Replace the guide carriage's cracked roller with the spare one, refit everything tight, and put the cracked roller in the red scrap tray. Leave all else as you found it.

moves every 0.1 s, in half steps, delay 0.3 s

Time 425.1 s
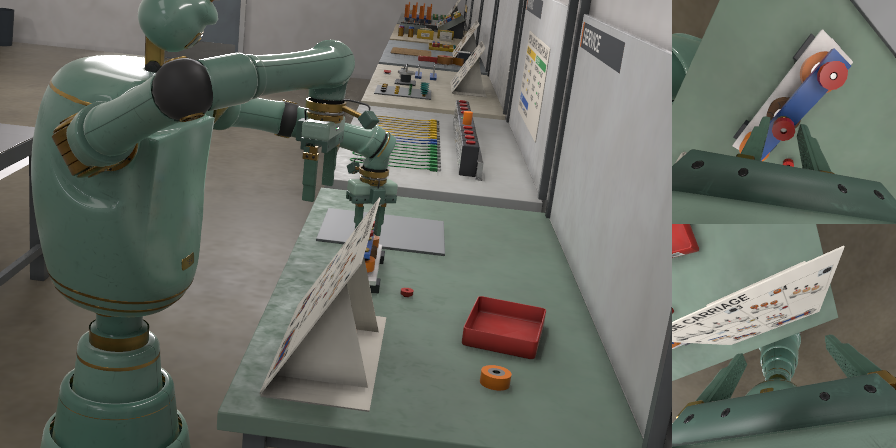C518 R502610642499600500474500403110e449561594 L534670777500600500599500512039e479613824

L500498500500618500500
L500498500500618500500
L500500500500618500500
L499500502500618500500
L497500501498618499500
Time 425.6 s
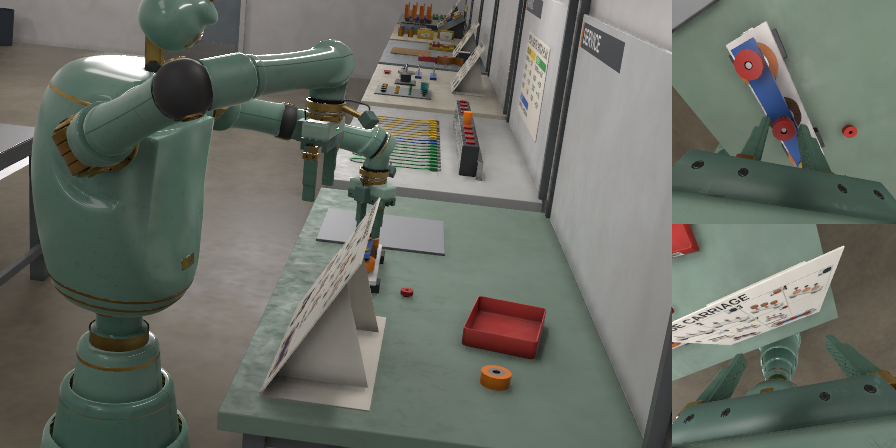C518 R502610642499600501474500403110e449561594 L534670777500600500555500416039e479615823

L498500499498616499500
L498498499500618500500
L500498500500616500500
L500500500500602500480
L500500500500520500500
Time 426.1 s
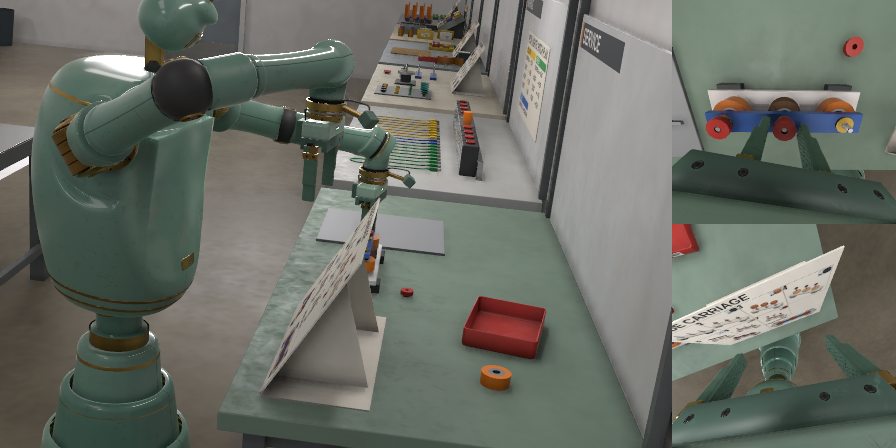C518 R502610642499600500474500403110e449561594 L534671778499600500449499414039e478618823

L498498499500434500500
L500498500501394498500
L500498500501386498500
L500498500500386500500
L500498500500388500490
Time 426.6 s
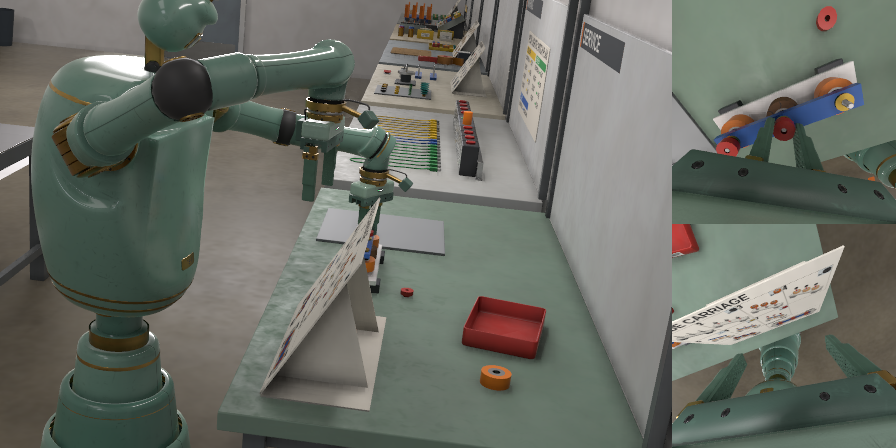C518 R502610642499600500474500403110e449561594 L534671777499600500451499413027e478618823

L500498500500388500500
L499498502500388500500
L499498502500388500500
L499498502500388500500
L499498502502386501500
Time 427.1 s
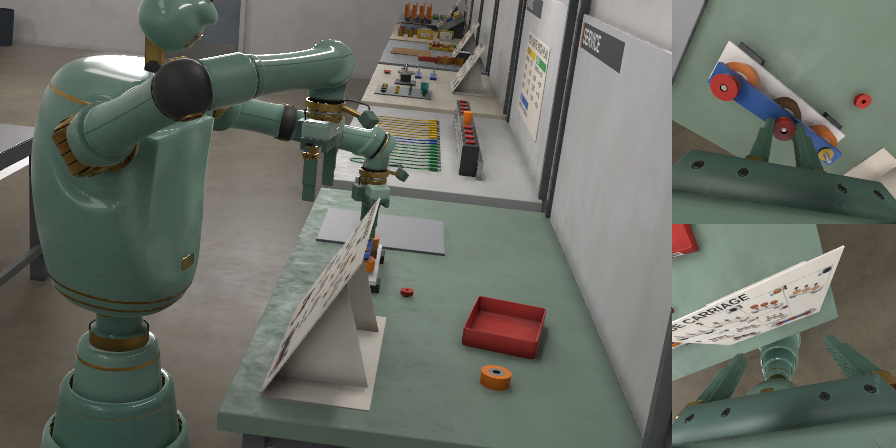C518 R502610642499600500474500403110e449561594 L534671777500600499554499416027e478615823

L499498502502388501500
L500498500500388500500
L500498500500388500500
L500498500500388500500
L500498500500388500500
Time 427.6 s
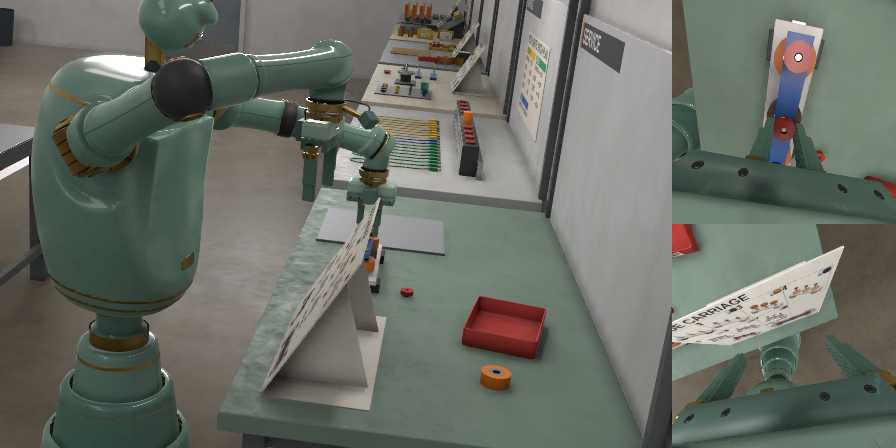C518 R502610642499600501474500403110e449561594 L534671777501600500600500506027e479613824

L500498500500386500500
L499498502500386500500
L499498502500388500500
L499498502500388500500
L500498500500388500500
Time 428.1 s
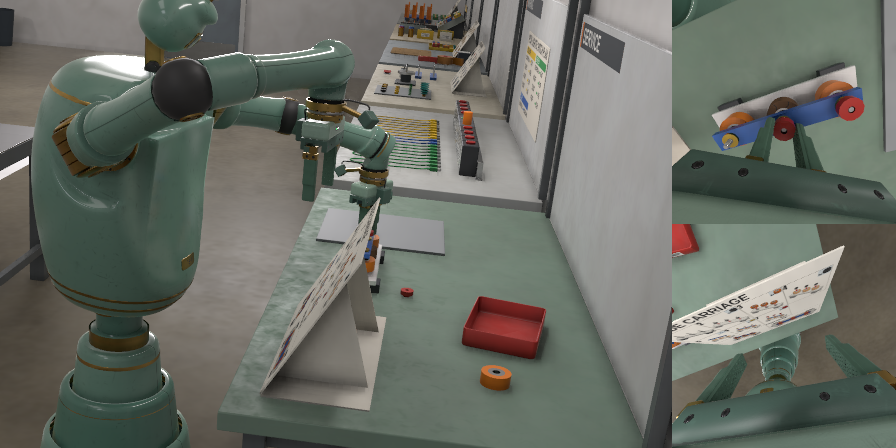C518 R502610642499600500474500403110e449561594 L534670777500600500543499590027e479611824

L500498500500388500500
L500498500500386500500
L499498502500388500500
L499498502500388500500
L500498500500404500515
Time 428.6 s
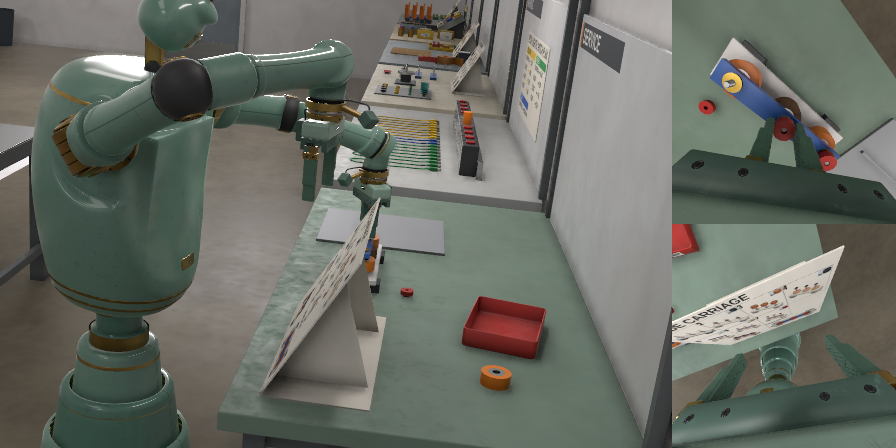C518 R502610642499600500474500403110e449561594 L535670777500600501442499581027e479610824

L500498500500482500512
L498498499500566500500
L498500499500606500500
L498500499500614500500
L498500499500614500500
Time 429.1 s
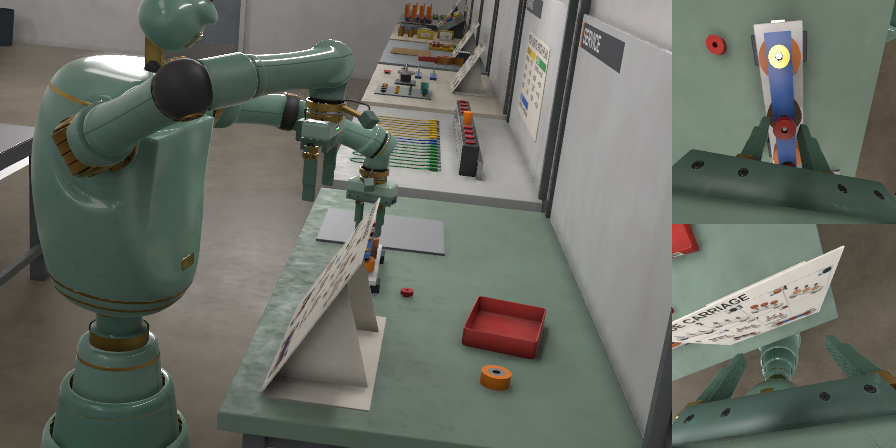C518 R502610642499600500474500403110e449561594 L535670777500600501416499555039e479609824

L500498500500612500500
L500498500500610500500
L498500499500612500500
L498500499500612500500
L500498500500612500500
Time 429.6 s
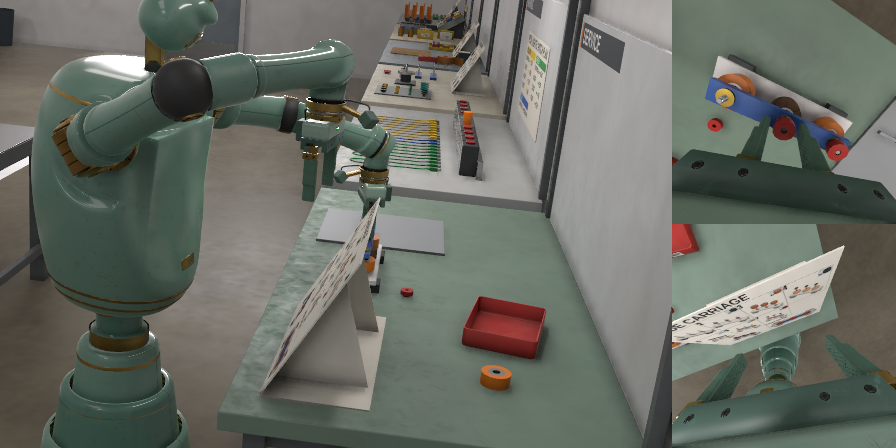C518 R502610642499600501474500403110e449561594 L534670777500600500508500600039e479611824

L500498500500612500500
L500500500500614500500
L497500501500612500500
L497500501500610500500
L500500500500612500500
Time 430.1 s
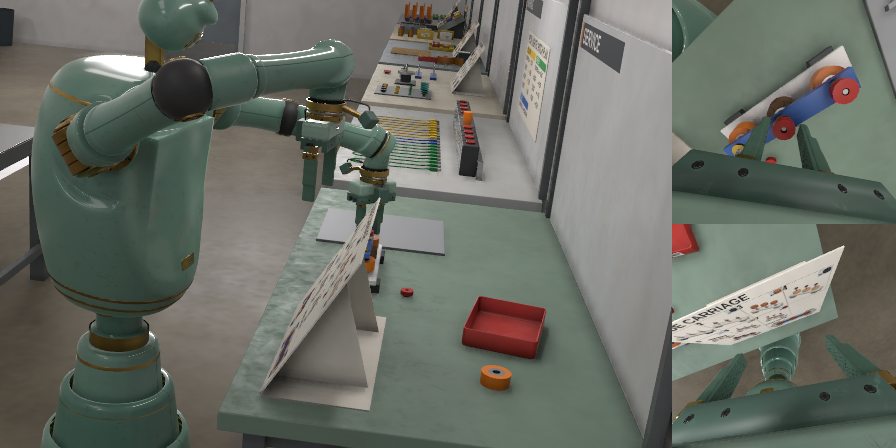C518 R502610642499600501474500403110e449561594 L534670776500600500591500541039e479613824

L500498500501614498500
L498498499501612498500
L498498499500610500500
L500500500500610500500
L500500500500612500500
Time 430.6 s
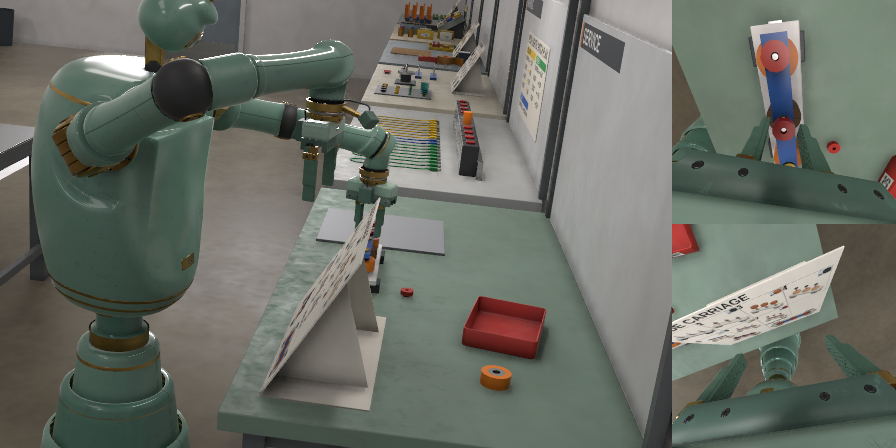C518 R502610642499600501474500403110e449561594 L534670777500600500580499440039e478615823

L500498500500612500500
L497500501500612500500
L497500501500612500500
L498500499500612500500
L500498500500612500500
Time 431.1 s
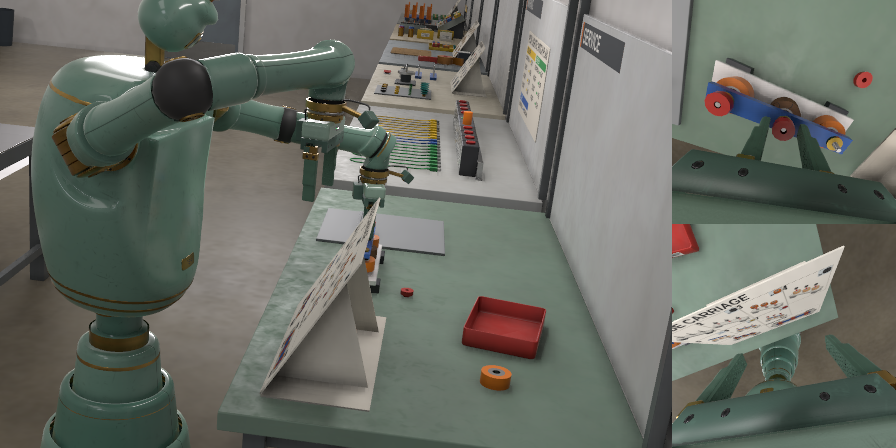C518 R502610642499600501474500403110e449561594 L534670777500600500487500401039e478618823

L500498500500604500500
L500500500498564499500
L498500499500522500500
hold
L500500500500500500500
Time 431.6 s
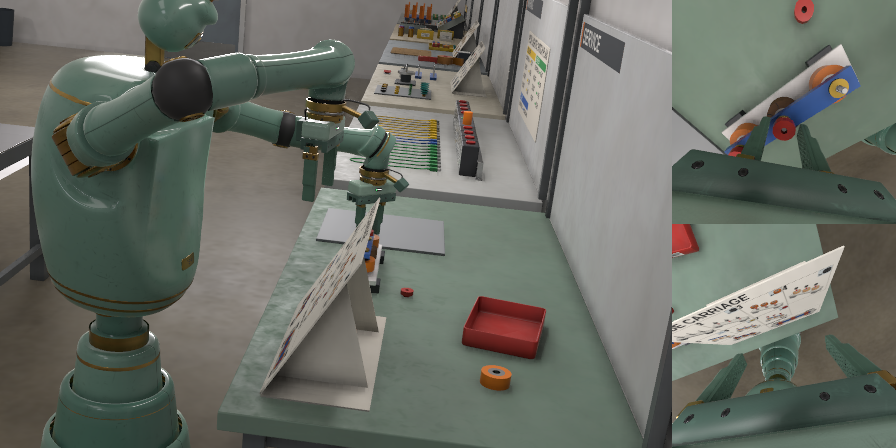C518 R502610642499600501474500403110e449561594 L534670777499600500413499450039e478620822

hold
hold
L498498499500450500480
L498498499500400500500
L500498500500384500500
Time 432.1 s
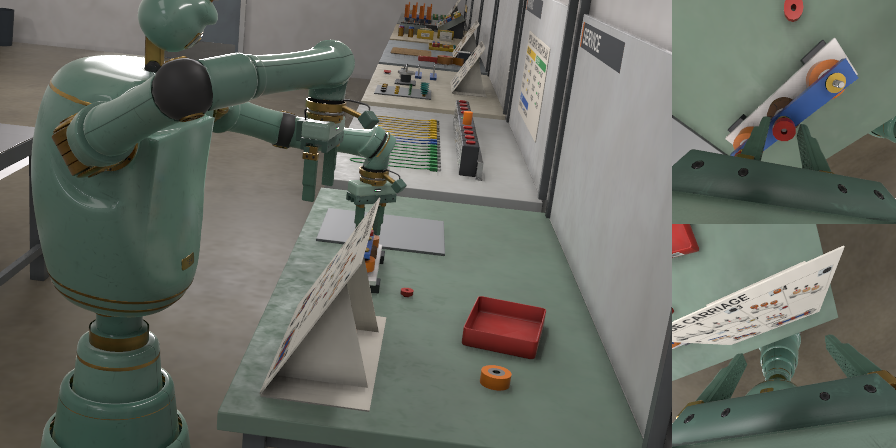C518 R502610642499600500474500403110e449561594 L534670777499600500413499451039e478620822

L500498500500384500500
L500498500500384500500
L498498499500382500500
L498498499500384500500
L498498499500382500500
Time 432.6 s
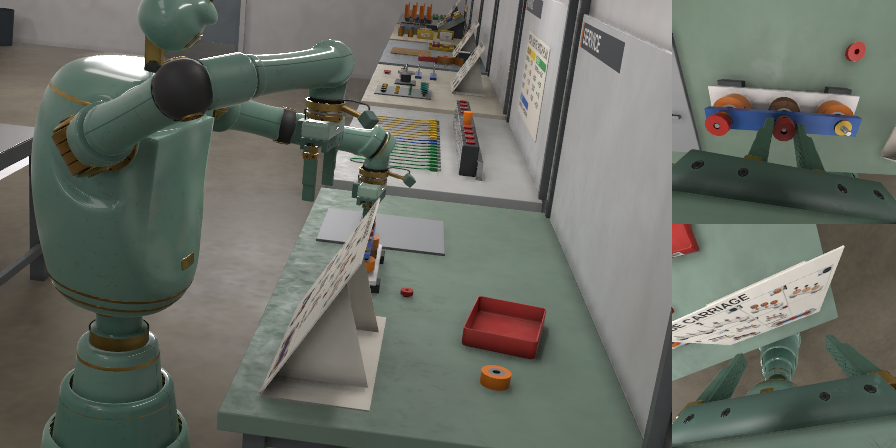C518 R502610642499600500474500403110e449561594 L534670777500600499497499400029e478617823

L498498499500384500500
L498498499500382500500
L500498500500382500500
L500498500500384500500
L500498500500384500500
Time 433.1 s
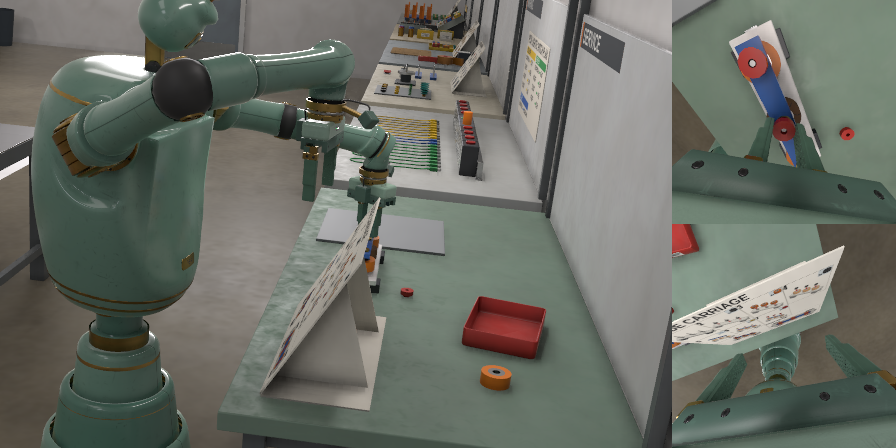C518 R502610642499600500474500403110e449561594 L534670777500600500588499453029e478614824

L500498500500384500500
L500498500500384500500
L500498500500384500500
L500498500500382500500
L500498500500382500500
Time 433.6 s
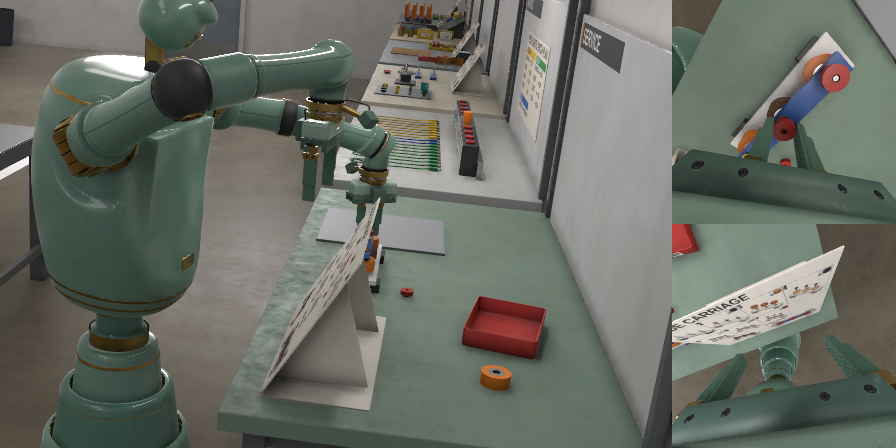C518 R502610642499600500474500403110e449561594 L534670777501600500582499558029e479612824

L500498500500384500500
L500498500500384500500
L500498500500384500500
L500498500500382500500
L500498500500382500500
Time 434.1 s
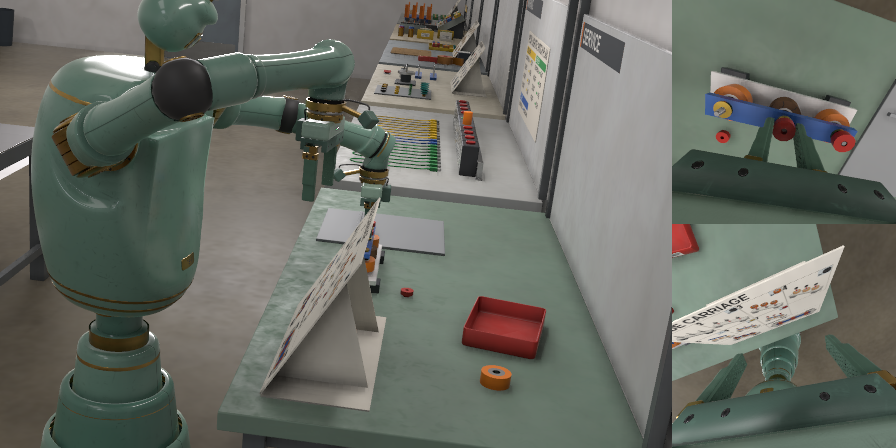C518 R502610642499600500474500403110e449561594 L534670777500600501485499599029e479611824

L500496500500384500500
L500496500500384500500
L500496500500398500515
L499496502500476500511
L499496502500564500500
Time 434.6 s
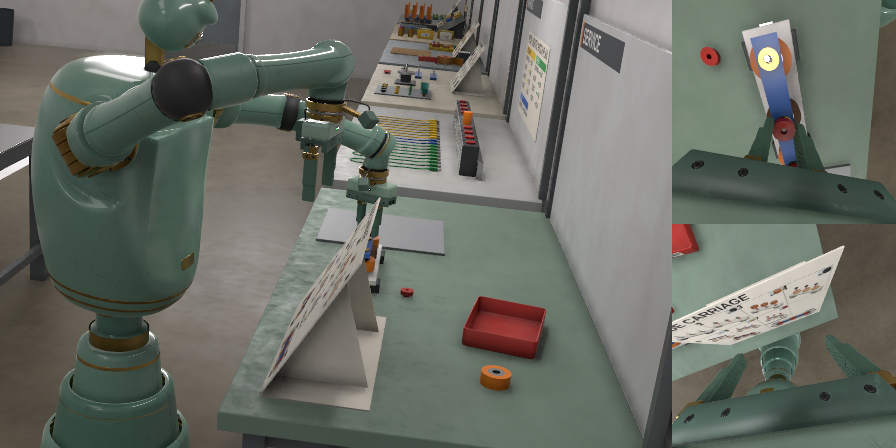C518 R502610642499600500474500403110e449561594 L534670777499600500405499531029e479609824

L498500499500604500500
L498500499500612500500
L498500499500612500500
L500500500500612500500
L500500500500610500500
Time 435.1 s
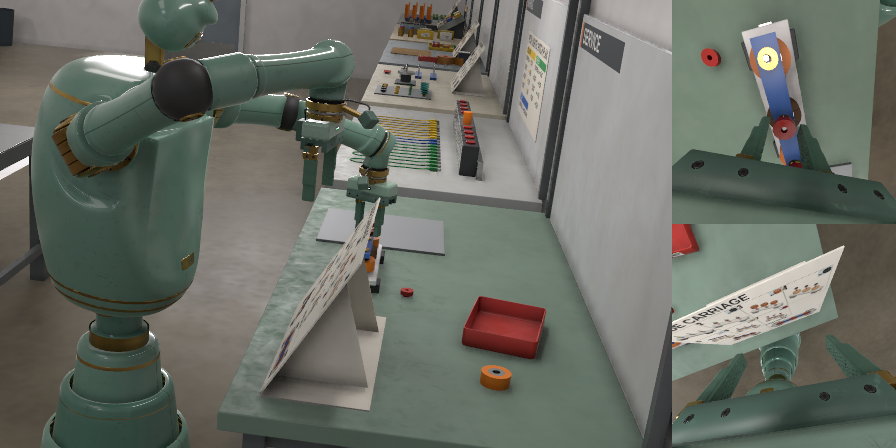C518 R502610642499600500474500403110e449561594 L535670777500600500428500569040e479610824

L500498500500610500500
L497500501502610501500
L497500501500610500500
L498500499500610500500
L500500500500610500500
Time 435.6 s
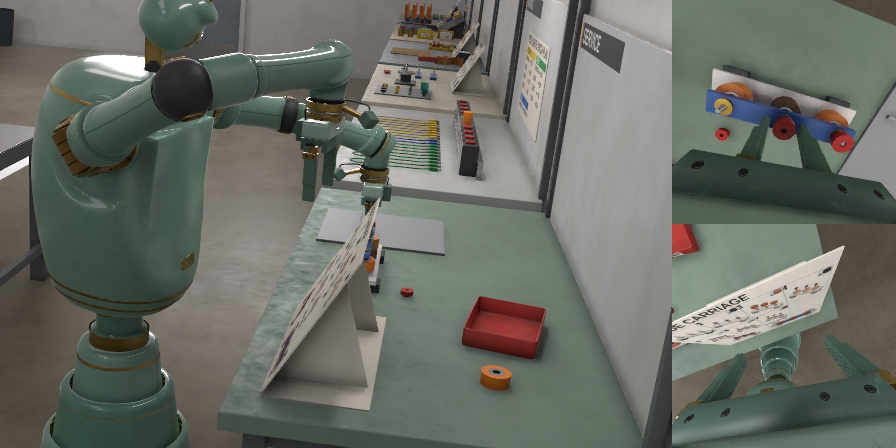C518 R502610642499600501474500403110e449561594 L534670777500600501524499597040e479611824

L500500500500612500500
L498500499500610500500
L498498499500608500500
L500498500500610500500e500500500
L500500500501610498500
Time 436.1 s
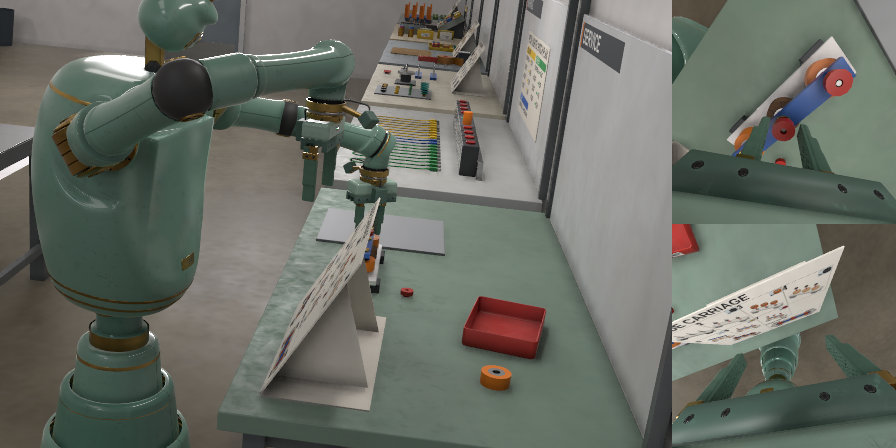C518 R502610642499600501474500403110e449561594 L534670777500600500596500527040e479613824

L500500500501610498500
L498498499500610500500
L497498501500610500500
L500498500500610500500
L500500500500612500500
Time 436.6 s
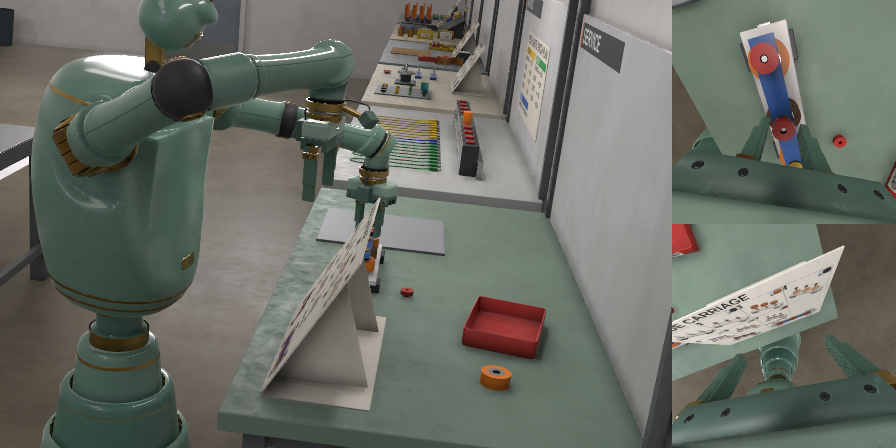C518 R502610642499600501474500403110e449561594 L534670777500600500572500430040e479615823

L500500500500610500500
L498500499500610500500
L498500499500612500500
L500498500500596500480
L499498502500516500500
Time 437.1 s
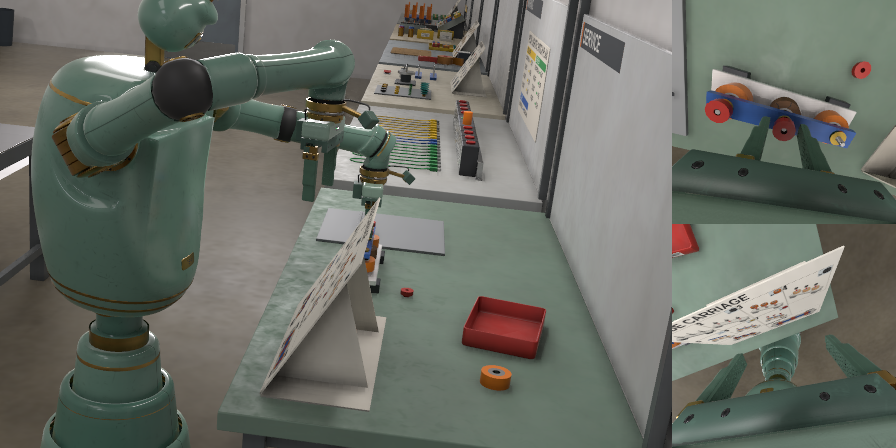C518 R502610642499600501474500403110e449561594 L534670777500600500476500403040e478617823

L499498502500434500500
L499500502500396500500
L500500500500388500500
L500498500500390500490
L500498500501390498500
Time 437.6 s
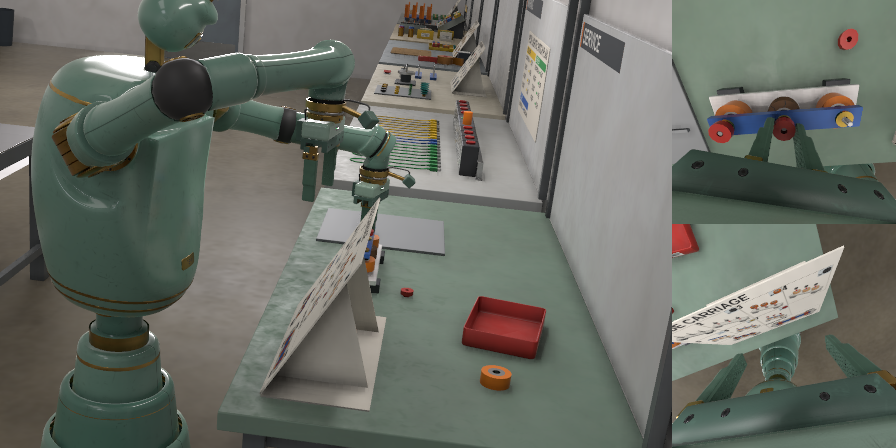C518 R502610642499600501474500403110e449561594 L534670777500600499481499402027e478617823

L500498500501388498500
L500498500500388500500
L500498500500390500500
L500498500500390500500
L500498500500388500500
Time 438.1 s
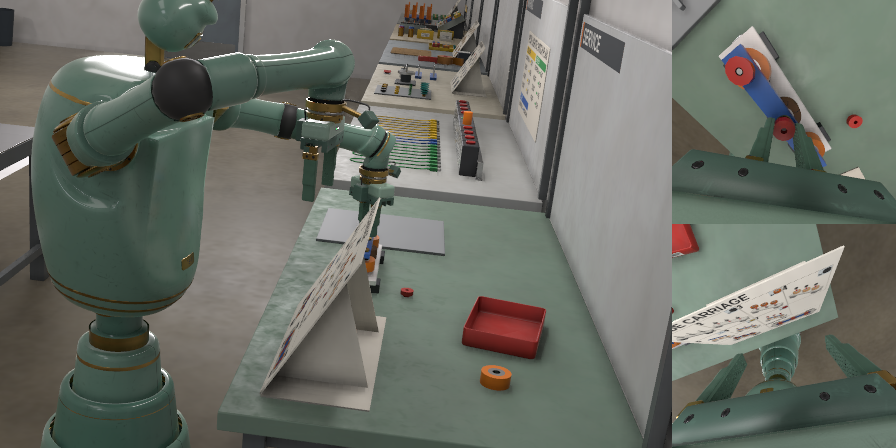C518 R502610642499600500474500403110e449561594 L534670777500600500575500434027e479614823

L500498500500388500500
L500498500500388500500
L500498500500390500500
L500498500500390500500
L500498500500390500500
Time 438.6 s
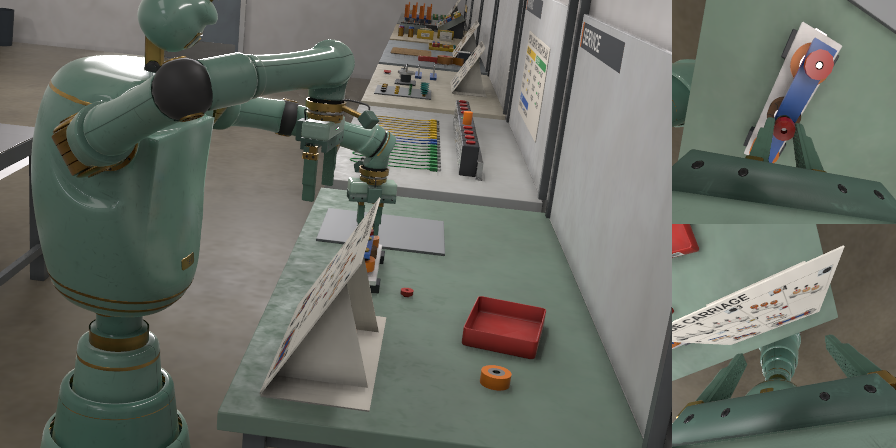C518 R502610642499600500474500403110e449561594 L534670777500600500594500533027e479612824

L500498500500390500500
L500498500500390500500
L500498500500390500500
L500498500500388500500
L500498500500390500500
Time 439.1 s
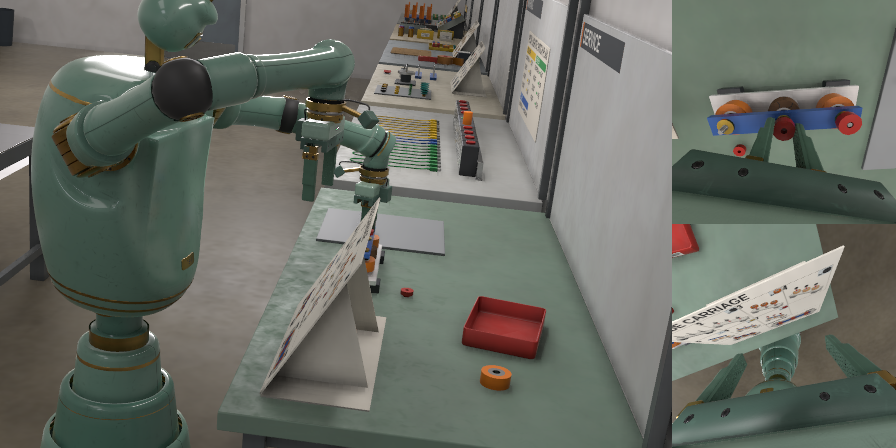C518 R502610642499600500474500403110e449561594 L534670777500600500519500598027e479611824

L500498500500390500500
L500498500500390500500
L497498501500390500500
L497498501500390500500
L498498499500398500500
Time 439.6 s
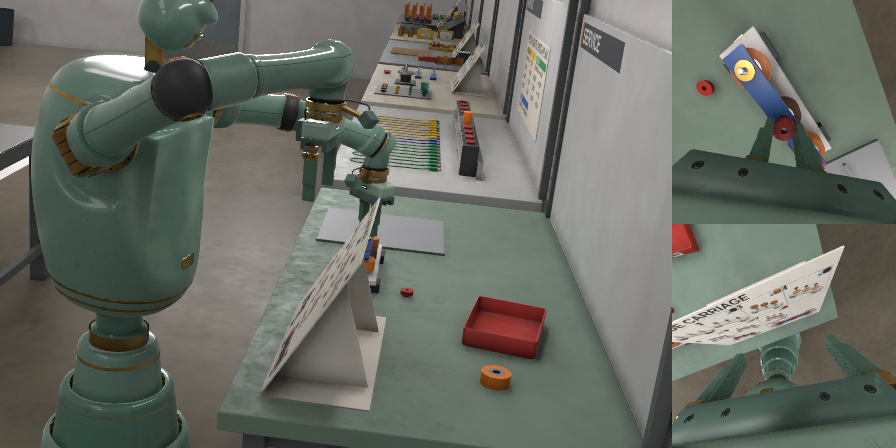C518 R502610642499600500474500403110e449561594 L535670777500600500424499565027e479609824

L500496500500436500500
L500494500500478500500
hold
hold
L500498500
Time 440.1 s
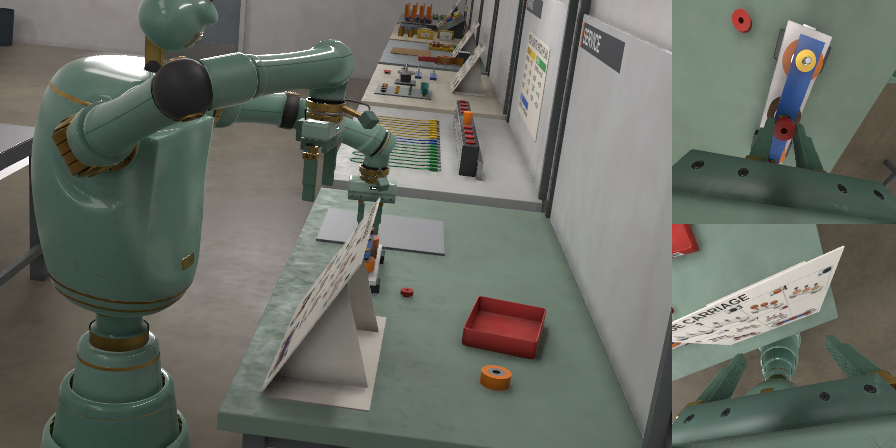C518 R502610642499600500474500403110e449561594 L534669777499600500400499501027e479608824

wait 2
L500494500
L500490500500504500500
L500482500500524500500
L502476501500548500500
L516472498500578500500
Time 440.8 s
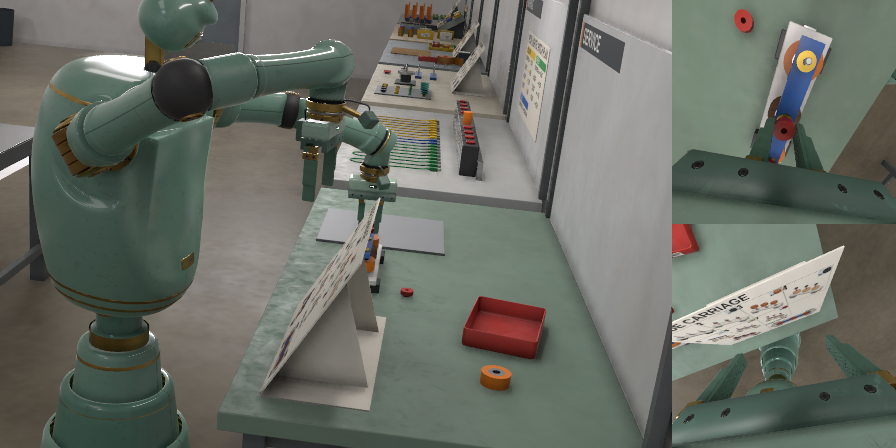C518 R502610642499600500474500403110e449561594 L535668777499600500400499502027e480608824

L532474496500600500500
L554492495500610500500
L571514491500612500500
L573532492501612498500
L569546492501614498500
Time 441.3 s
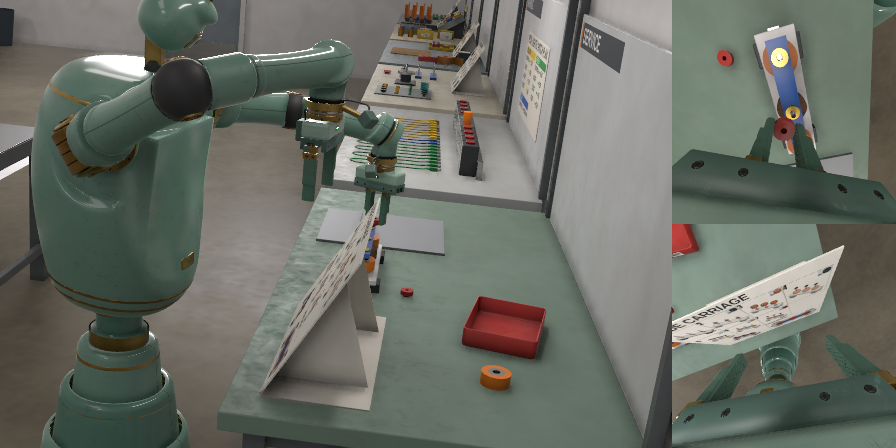C518 R502610642499600500474500403110e449561594 L542662776499600500429499571027e484609820

L557558494501614498500
L545568495501612498500
L534574497499612497500
L525576498500614496500
L513568499500614496500
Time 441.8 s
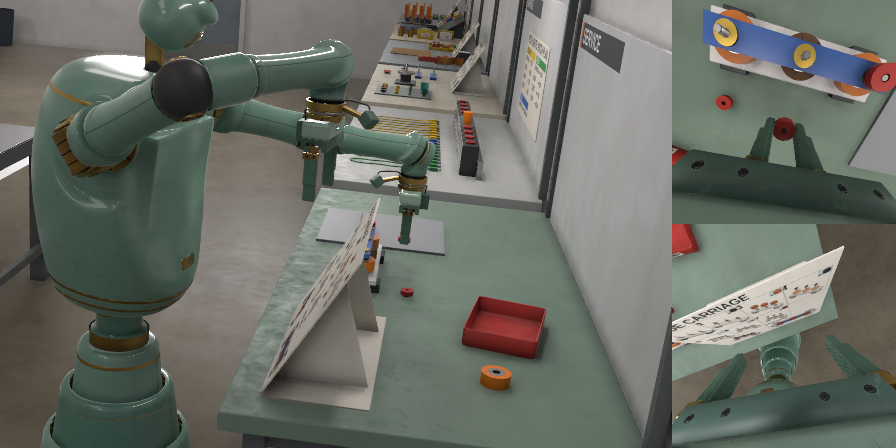C518 R502610642499600500474500403110e449561594 L559676774499600500528500596027e494619806

L504558500501610498500
L502542501501588498500
L499526502501564498500
L499512502501534498500
hold
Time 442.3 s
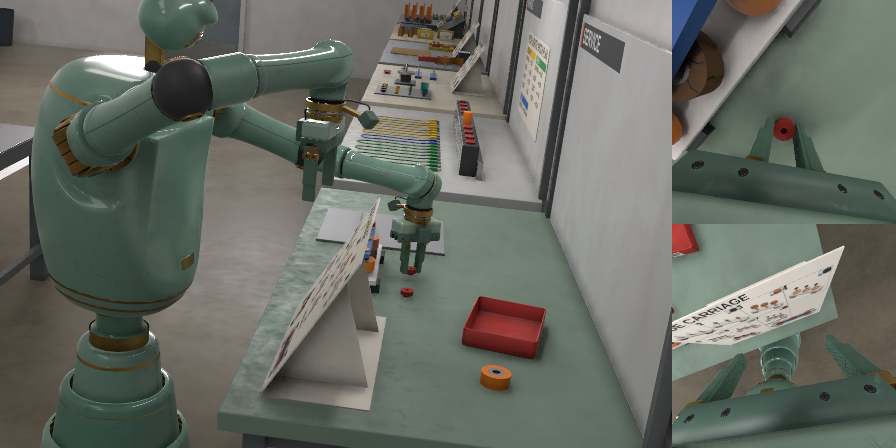C518 R502610642499600500474500403110e449561594 L562693774500600500596500529027e495628799

L497504501500502500500
hold
hold
L500500500500500500500
hold
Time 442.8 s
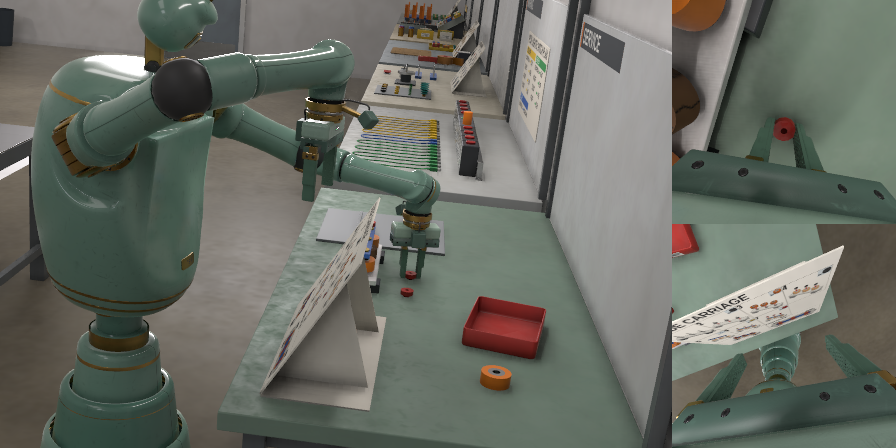C518 R502610642499600501474500403110e449561594 L562694774501600500599499513027e494629799

hold
hold
L497500501500500500517
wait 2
L500498500
L500496500
L498484499500498500500
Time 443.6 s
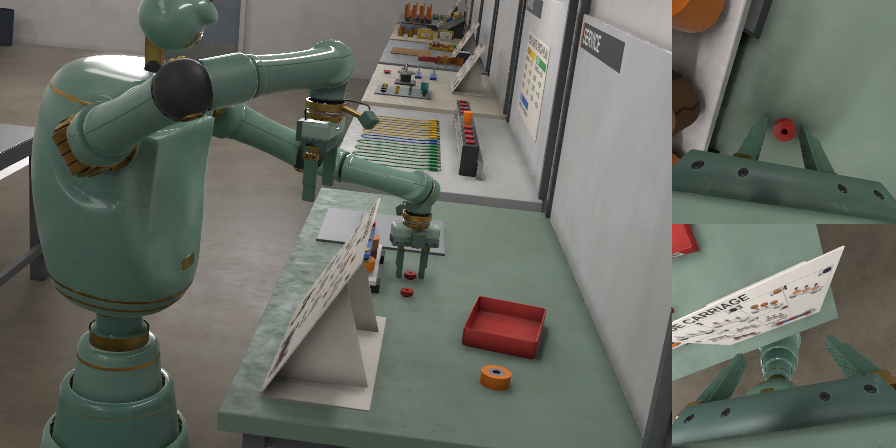C518 R502610642499600500474500403110e449561594 L562694774500600500599500513044e494629799

L497466501500500500500
L494440504500518500500
L490420509500542500500
L479412519500570500500
L464412534500596500500
L448426550499608502500
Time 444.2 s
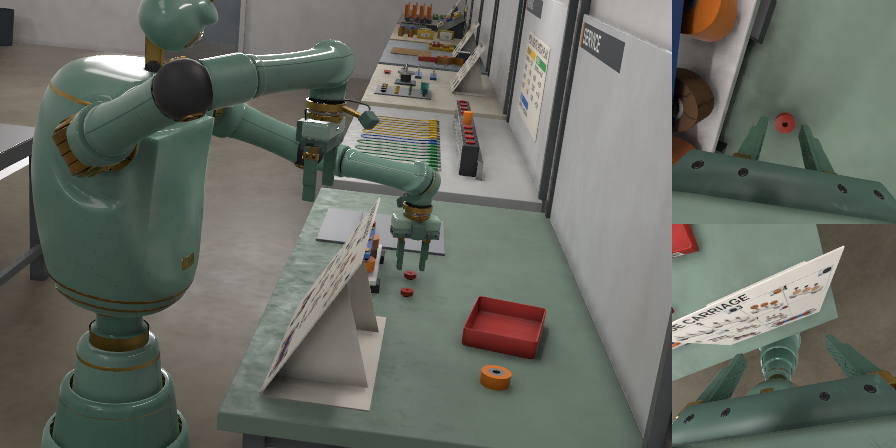C518 R502610642499600501474500403110e449561594 L561684774501600500600499504044e494625803

L437442560501610503500
L431460566501610503500
L428474567499610502500
L434496559499612502500
L451520544499610502500
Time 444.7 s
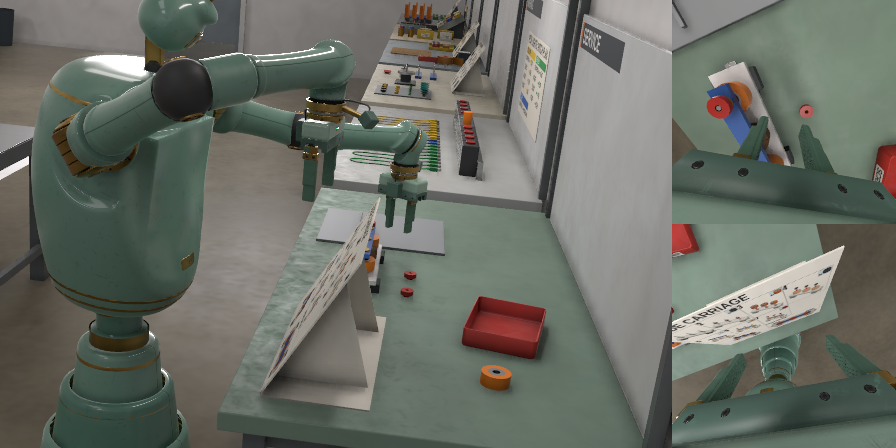C518 R502610642499600501474500403110e449561594 L549665787501600500564499423044e482616820

L472530525499610502500
L490530509500608500500
L497524501500590500500
L498516499502566501500
L497508501502540501500
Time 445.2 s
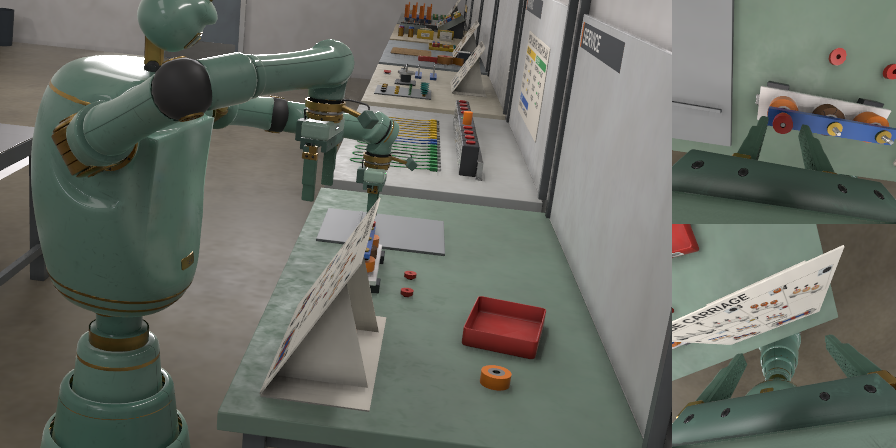C518 R502610642499600501474500403110e449561594 L536668799500600499465500406044e470613829

L499502502500514500500
L500500500
hold
L498500499500496500475
L498500499500460500500
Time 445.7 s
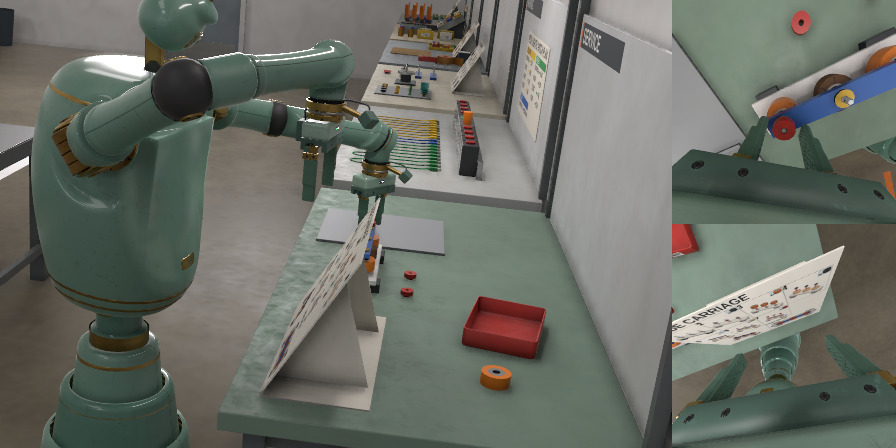C518 R502610642499600501474500403110e449561594 L536671799500600500430500429044e470615829

L497500501500414500500
L497498501500388500500
L500498500500384500500
L500498500500382500500
L500498500500382500500
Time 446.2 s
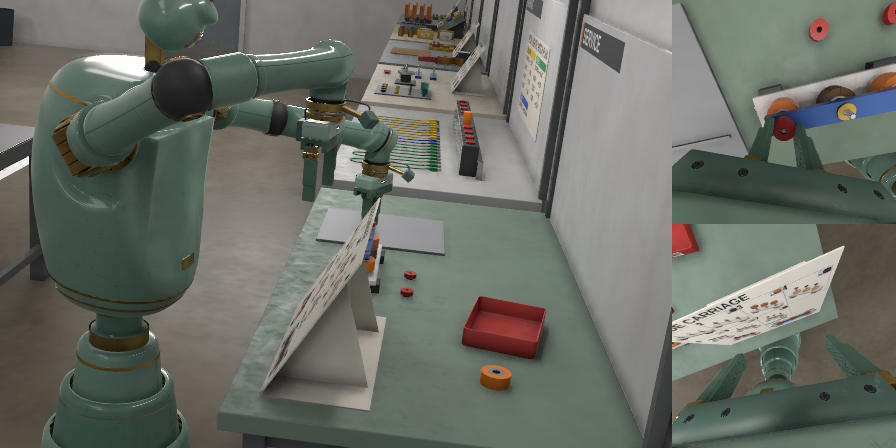C518 R502610642499600500474500403110e449561594 L536671799500600500466500406027e470614829

L499500502500382500500
L501500503500382500500
L501500503500382500500
L499500502500382500500
L499500502500382500500
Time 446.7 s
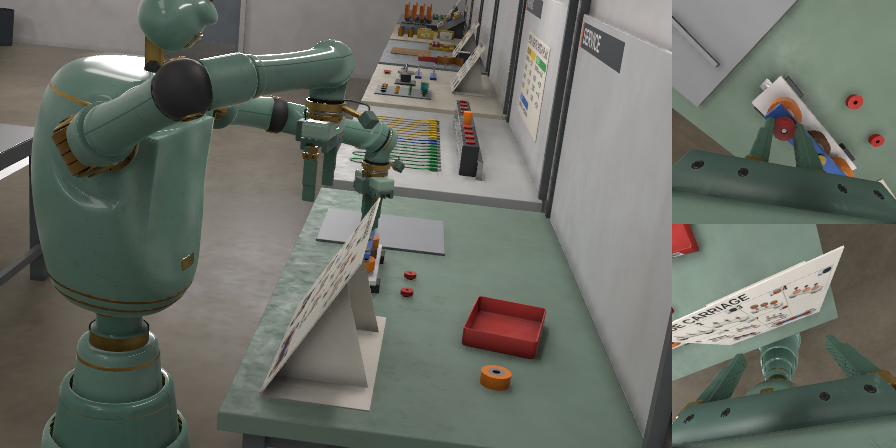C518 R502610642499600501474500403110e449561594 L536671798500600500569500427027e471612829

L499500502500382500500
L499500502502382501500
L499500502502384501500
L499500502500382500500
L499500502500382500500
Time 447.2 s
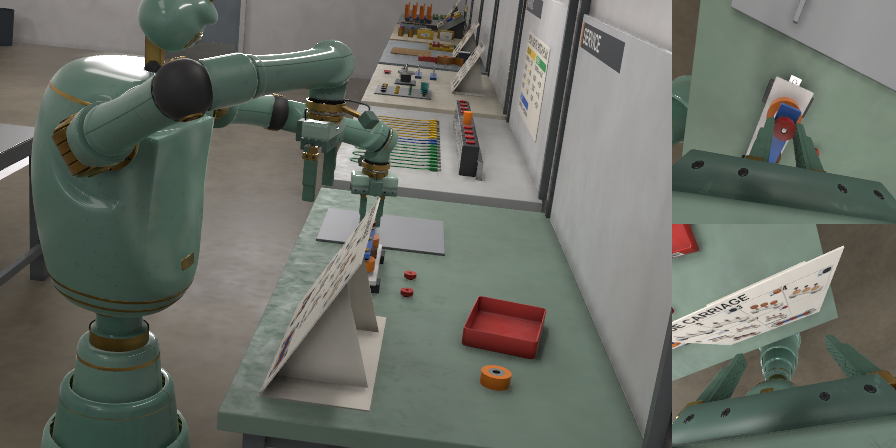C518 R502610642499600501474500403110e449561594 L536671798500600500595500530027e471611829

L497498501500384500500
L497498501500384500500
L497498501500382500500
L497498501500382500500
L497498501500382500500
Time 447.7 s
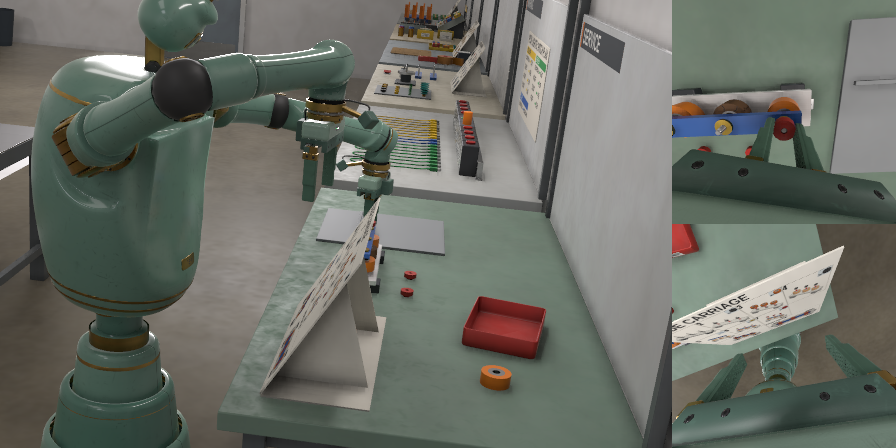C518 R502610642499600501474500403110e449561594 L537671798500600500516500599027e471609829

L498498499500384500500
L498498499500382500500
L498498499500384500500
L498498499500384500500
L498498499500388500514
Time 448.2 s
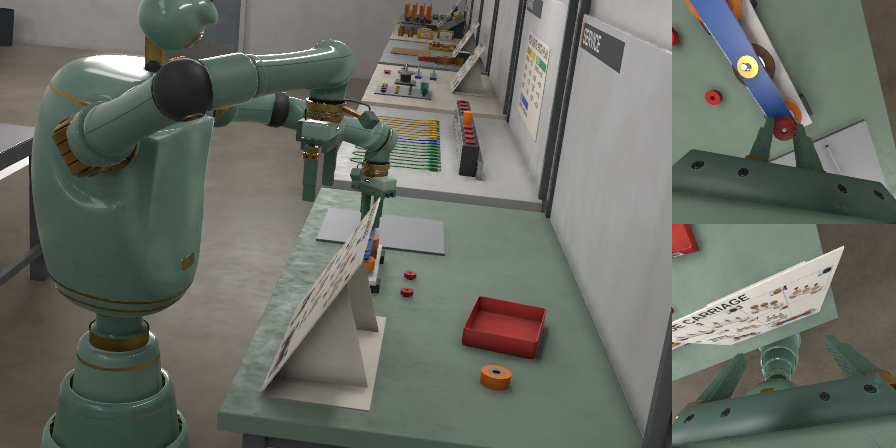C518 R502610642499600500474500403110e449561594 L537671798500600500418500557027e471608830

L498498499500462500512
L500500500500556500500
L499500502500606500500
L497500501500616500500
L498498499500618500500
